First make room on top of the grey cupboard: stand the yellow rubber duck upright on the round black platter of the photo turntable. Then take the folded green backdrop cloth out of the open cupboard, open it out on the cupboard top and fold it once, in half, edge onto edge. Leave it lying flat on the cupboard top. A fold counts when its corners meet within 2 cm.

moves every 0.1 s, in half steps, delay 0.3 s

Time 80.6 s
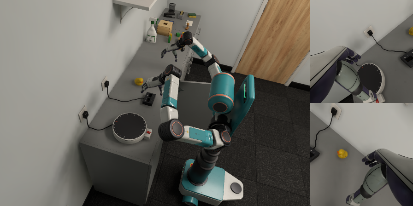C547 R551738590500600500404500528093t515490622i521603619m504605623r487605619l472601598e636742594 L519725483500600500596500472093t515510622i521397619m504395623r487394619l472398598e541704397

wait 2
Ri501500500r500493502l500498501
Ri502500500m501500500r500464501l501481507
Rm502500500r501442485l504457503
Rm502500500r503441464l509441481
Ri501500500r504464463l509454467
Rr502486474
Rl503494489
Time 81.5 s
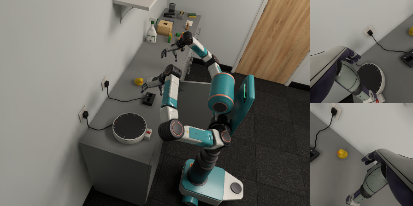C547 R551738590500600500404500528093t515490622i523603619m505605623r487568620l473580605e636742594 L519725483500600500596500472093t515510622i521397619m504395623r487394619l472398598e541704398

Rr501499495l501499498
R496504499500498500500l501499498 L499498490501500502500
R484510496500494500500r500499497 L496498472501500504500
R469520494500488500500l501500498 L489496447502500508500
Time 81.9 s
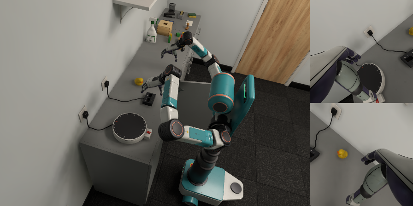C547 R551738590500600500404500528093t515490622i524603619m506605623r491532581l481533574e636742594 L519725483500600500596500472093t515510622i521397619m504395623r487394619l472398598e541704398

R454530493500482500500 L483496422503500512500
R443536490500478500500l501500499 L481494408504500515500
R441538490500478500500 L481494406504500515500e531528406
R443540492501478502500 L480494404504500513500e538528408
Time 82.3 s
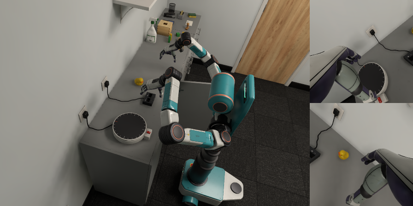C547 R547741590500600500403500523093t515490622i524603619m506605623r491531579l481532572e634743594 L517725477497600501596503472093t515510622i521397619m504395623r487394619l472398598e542706391

R443540492501478502500 L480494404504500513500
R443538492500478500500 L480494404504500515500
R441538490500478500500 L480494404504500515500
R441540492501480502500 L480494404504500515500
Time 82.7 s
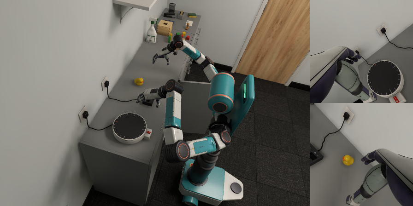C547 R534749588500600500400500506093t515490622i524603619m506605623r491531578l482532571e625747592 L512724456485599504595515472093t515510622i521397619m504395623r487394619l472398598e548712371

R443540492501480502500 L482494403504500513500
R443538492501478502500 L480494404504500513500
R441538492502478501500 L480496404504500515500
R441538492502478501500 L481496406504498515500
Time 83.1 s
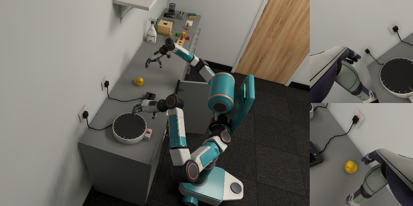C547 R521758586501600499401500489093t515490622i524603619m506605623r491531578l482532571e615750589 L507722435474596508592528473093t515510622i521397619m504395623r487394619l472398598e559722353

R443538490501478502500 L481494406504498515500
R450536492500480500500 L481494414504500513500
R457530494500484500500 L485498427503500512500
R470518496501490502500 L491496448502500508500
